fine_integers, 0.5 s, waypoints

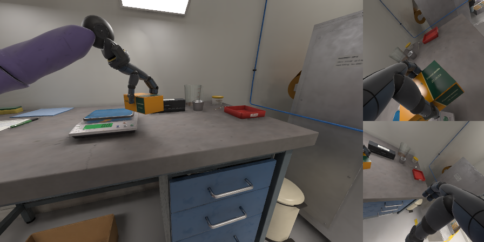R 445 11 318, 0 0 -100, 100 0 0, 83, tips 17 -11 104, 26 92 107, 7 92 107. L 571 384 125, 1 -1 -100, -98 19 -1, 72, tips 17 2 106, 26 -85 107, 7 -86 107. Camera 247 47 191, 83 47 -32, 49 -87 0
44500,1086,31830,-22203,-22224,49,8260,1667,-1075,10425,2632,9175,10657,718,9175,10657,57052,38442,12498,-19956,24253,-115,7165,1677,175,10605,2632,-8550,10686,718,-8551,10686

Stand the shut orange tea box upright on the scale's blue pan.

44499,1077,31846,-22205,-22224,25,8260,1667,-1073,10425,2632,9174,10657,718,9174,10657,56344,48088,12487,-25907,17704,-101,5687,1674,-715,10727,2632,-7715,10764,718,-8104,10678
